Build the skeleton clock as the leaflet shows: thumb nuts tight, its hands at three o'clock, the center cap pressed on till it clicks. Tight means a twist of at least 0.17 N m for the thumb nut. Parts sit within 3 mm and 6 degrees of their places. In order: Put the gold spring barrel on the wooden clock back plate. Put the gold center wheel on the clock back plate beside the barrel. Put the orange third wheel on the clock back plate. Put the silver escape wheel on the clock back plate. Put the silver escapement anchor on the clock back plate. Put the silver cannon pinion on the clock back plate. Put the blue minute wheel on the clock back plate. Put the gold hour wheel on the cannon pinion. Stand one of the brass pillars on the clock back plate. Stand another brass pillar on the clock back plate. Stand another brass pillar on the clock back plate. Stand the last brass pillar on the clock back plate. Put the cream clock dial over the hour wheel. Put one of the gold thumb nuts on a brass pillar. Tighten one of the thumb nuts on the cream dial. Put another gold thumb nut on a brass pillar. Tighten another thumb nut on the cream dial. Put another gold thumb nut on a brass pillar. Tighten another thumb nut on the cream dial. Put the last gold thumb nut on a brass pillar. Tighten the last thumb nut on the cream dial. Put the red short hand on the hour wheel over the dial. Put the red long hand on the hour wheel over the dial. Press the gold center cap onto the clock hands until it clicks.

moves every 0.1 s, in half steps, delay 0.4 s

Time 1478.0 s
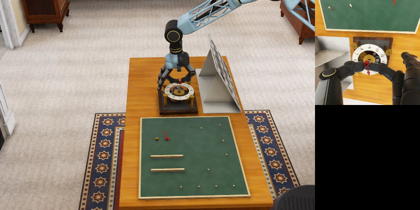C537 R521761638512599503401512499008t500481658i530601673m500512660r470600673e609637617

R499516517
hold
R497504499
hold
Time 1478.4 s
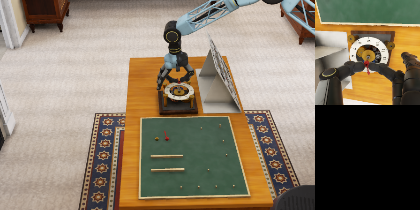C537 R521765643512599504401512499008t500481658i530601673m500512660r470600673e608641620

hold
R498510501
R497516499
R497518499
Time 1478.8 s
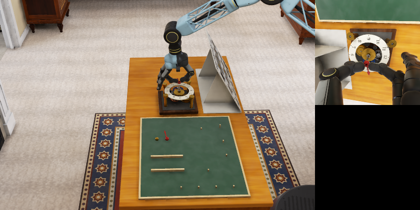C537 R521765644511599504401511499008t500481658i530601673m500512660r470600673e608641620

R497516499
hold
hold
hold
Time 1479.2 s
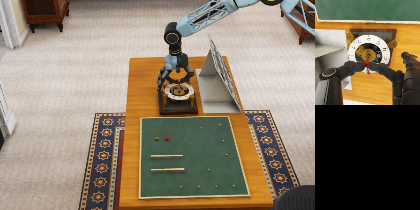C537 R521767644511599504401511499008t500481658i530601673m500512660r470600673e608642620

R498508501t500504498m500496499
R498512504
R499516503
R498514501
R498516501
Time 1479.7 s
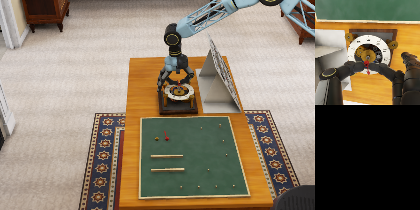C537 R521768644511599504401511499008t500481658i530601673m500512660r470600673e608642620

R498520501
hold
hold
hold
